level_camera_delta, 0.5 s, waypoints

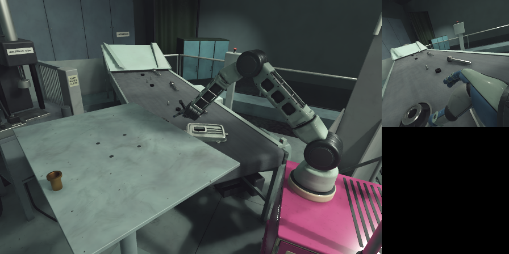R -45 587 1335, -70 57 42, 51 0 86, 69, tips 13 -1 104, 20 80 106, 5 80 105, -8 34 56, -18 32 50. Camera 1304, 3 45 89, 100 -6 0

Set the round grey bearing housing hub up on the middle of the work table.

R484518508500500500501t500499500i500500500m500500500r500500500l501500500
